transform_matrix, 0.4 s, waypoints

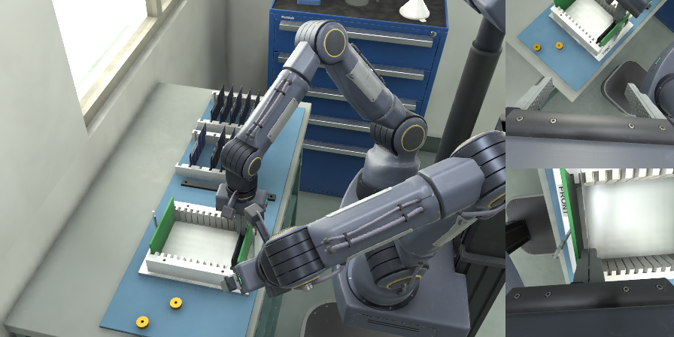R 397 103 90, 0 0 -100, 100 -1 0, 0. L 310 352 272, 33 -42 -85, -79 -61 0, 110. Base. Camera 197 908 1058, 16 -72 -68, -98 -22 0
right matrix: 0.008 1.000 -0.001 0.397 1.000 -0.008 0.005 0.103 0.005 -0.001 -1.000 0.090; gripper: 0.000
left matrix: 0.521 -0.789 0.325 0.310 -0.667 -0.614 -0.422 0.352 0.532 0.003 -0.846 0.272; gripper: 0.110
base: 0.000 0.000 0.000

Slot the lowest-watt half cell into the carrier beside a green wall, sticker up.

right matrix: 0.008 1.000 -0.002 0.397 1.000 -0.008 0.004 0.104 0.004 -0.002 -1.000 0.091; gripper: 0.004
left matrix: 0.521 -0.789 0.325 0.310 -0.667 -0.614 -0.421 0.352 0.532 0.002 -0.847 0.272
